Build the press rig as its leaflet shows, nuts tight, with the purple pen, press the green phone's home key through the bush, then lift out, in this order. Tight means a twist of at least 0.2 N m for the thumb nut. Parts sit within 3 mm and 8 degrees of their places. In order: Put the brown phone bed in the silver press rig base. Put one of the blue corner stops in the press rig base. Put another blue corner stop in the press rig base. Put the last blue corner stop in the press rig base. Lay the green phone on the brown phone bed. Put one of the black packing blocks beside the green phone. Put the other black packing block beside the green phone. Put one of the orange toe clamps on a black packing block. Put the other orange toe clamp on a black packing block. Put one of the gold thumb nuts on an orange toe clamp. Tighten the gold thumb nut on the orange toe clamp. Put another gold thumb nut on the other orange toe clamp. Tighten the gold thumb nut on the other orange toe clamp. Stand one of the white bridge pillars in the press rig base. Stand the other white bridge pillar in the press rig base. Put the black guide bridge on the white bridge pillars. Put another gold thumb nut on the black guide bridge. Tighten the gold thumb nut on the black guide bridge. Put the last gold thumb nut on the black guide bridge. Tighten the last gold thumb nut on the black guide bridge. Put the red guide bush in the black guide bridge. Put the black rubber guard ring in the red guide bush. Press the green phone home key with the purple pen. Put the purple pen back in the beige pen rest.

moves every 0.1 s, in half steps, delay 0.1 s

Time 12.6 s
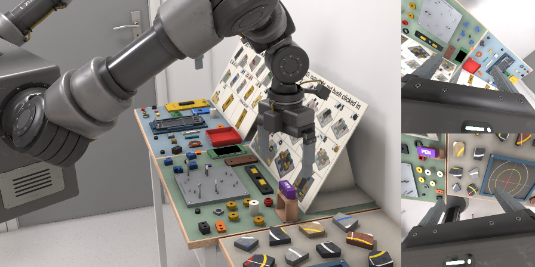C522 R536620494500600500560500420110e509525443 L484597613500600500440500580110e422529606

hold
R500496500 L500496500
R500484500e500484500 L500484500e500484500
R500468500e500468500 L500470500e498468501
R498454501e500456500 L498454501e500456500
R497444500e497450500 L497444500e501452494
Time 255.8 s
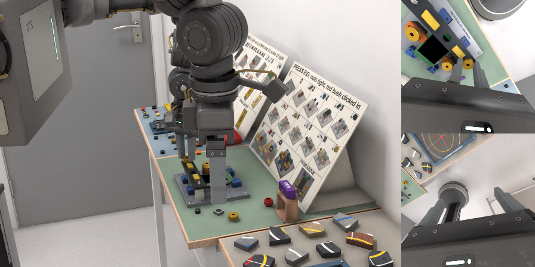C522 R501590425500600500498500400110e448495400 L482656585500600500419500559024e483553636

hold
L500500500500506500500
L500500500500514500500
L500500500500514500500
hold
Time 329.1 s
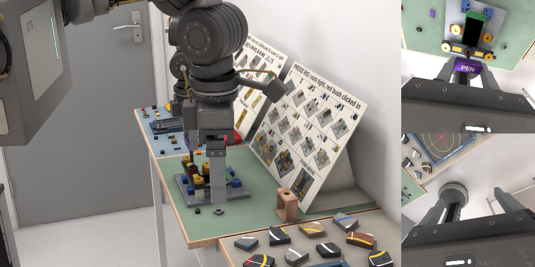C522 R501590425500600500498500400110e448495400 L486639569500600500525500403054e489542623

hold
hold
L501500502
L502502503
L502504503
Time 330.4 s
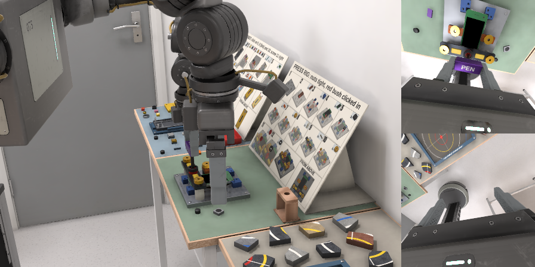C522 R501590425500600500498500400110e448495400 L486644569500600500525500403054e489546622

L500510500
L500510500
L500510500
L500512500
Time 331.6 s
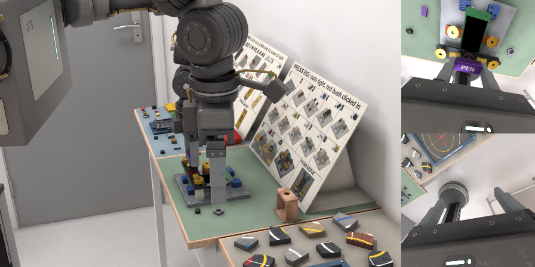C522 R501590425500600500498500400110e448495400 L486651569500600500525500403054e489552622

hold
hold
L500486500e502482496
L500466500
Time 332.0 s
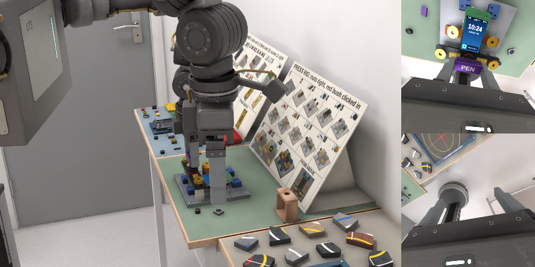C522 R501590425500600500498500400110e449495400 L486651569500600500525500403054e489552622

L500448500
L499440498
L502426496
L510420490
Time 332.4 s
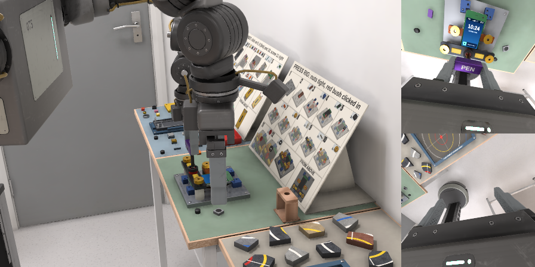C522 R501590425500600500498500400110e449495400 L486638569501600500525500403054e489541623

L539436475
L565466456
L583492448e516492444
L590508443e518502433
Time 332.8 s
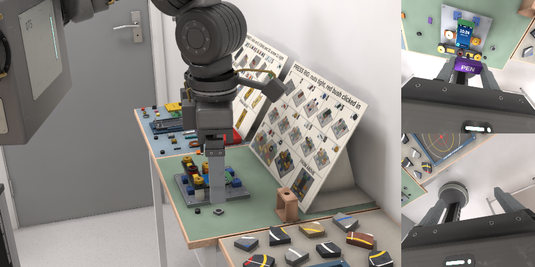C522 R501590425500600500498500400110e449495400 L498630562500600500525500403054e490535616

L591516442
L590516440
L591516442
L593516441
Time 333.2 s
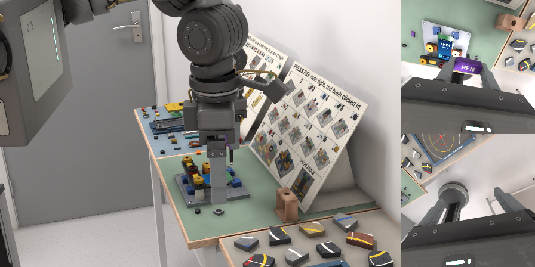C522 R501590425500600500498500400110e448495400 L514632551499600500525500403054e493537605

L592518436
L588518437
L586520441
L581522449
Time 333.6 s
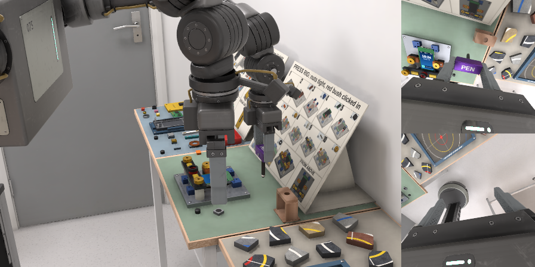C522 R501590425500600500498500400110e448495400 L532636539499600500525500403054e495542585

L560524464
L536526479
L519518492
hold
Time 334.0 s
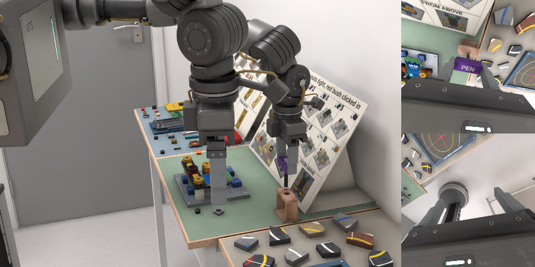C522 R501590424500600500498500400110e448495400 L543641532500600500525500403054e493550565

hold
hold
hold
L497508500
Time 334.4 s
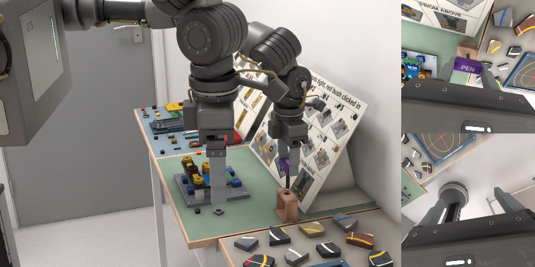C522 R501590425500600500498500400110e448495400 L544641533500600500525500403054e492552563

L496518501
L496528501
L498534501
L500544500
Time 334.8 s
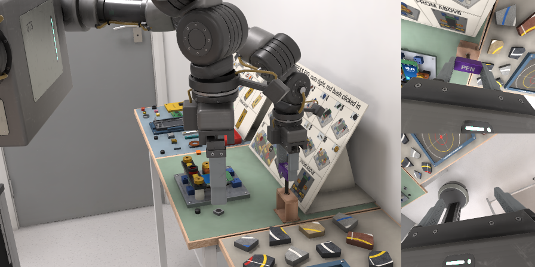C522 R501590425500600500498500400110e448495400 L543645533500600500525500403054e492554563

L500552500
L501548502
L500538500
L500520500
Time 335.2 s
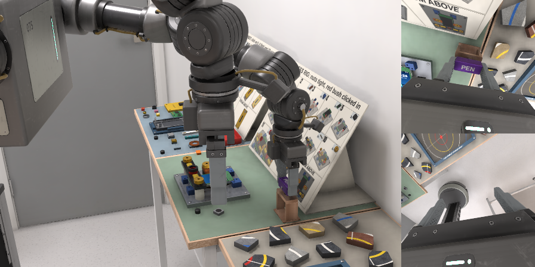C522 R501590425500600500498500400110e448495400 L543655533500600500524500403054e490562560

hold
hold
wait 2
L498502501500500500514
L498502501500500500507
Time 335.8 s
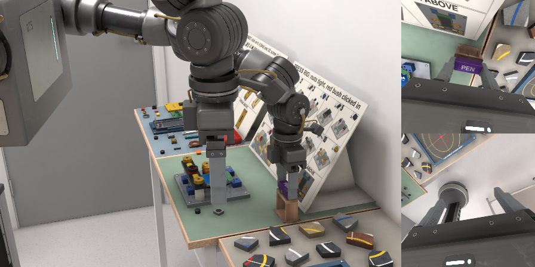C522 R501590425500600500498500400110e448495400 L543656533500600500524500403054e490564558

hold
hold
L500488500
L500468500
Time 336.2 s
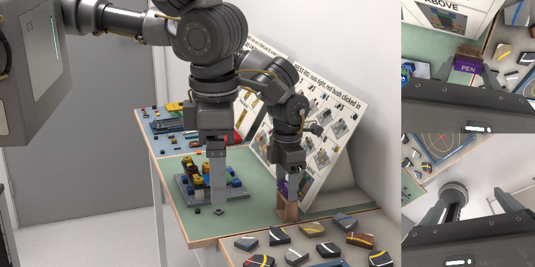C522 R501590425500600500498500400110e448495400 L543657533500600500524500403061e490564559

L496442501500500500519
L488422501
L467418502
L437428501e516422577
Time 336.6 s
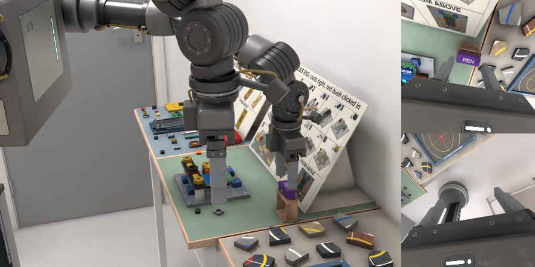C522 R501590425500600500498500400110e448495400 L542647533501600500525500403063e492555564

L426446499e511438571
L440464499
L462480498
L484492499
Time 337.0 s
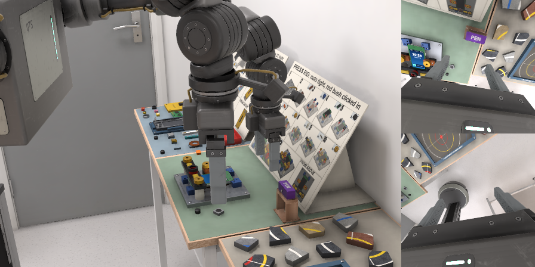C522 R501590425500600500498500400110e449495400 L530635532501600500524500403080e495543577

hold
hold
hold
hold
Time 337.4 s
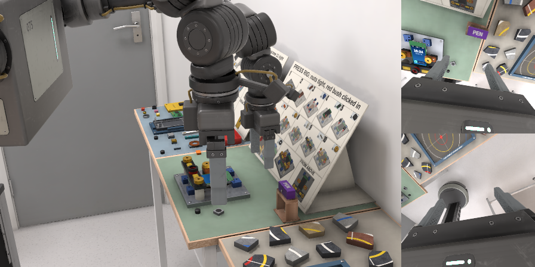C522 R501590425500600500498500400110e448495400 L528634532500600500524500403080e495542578

hold
hold
hold
hold
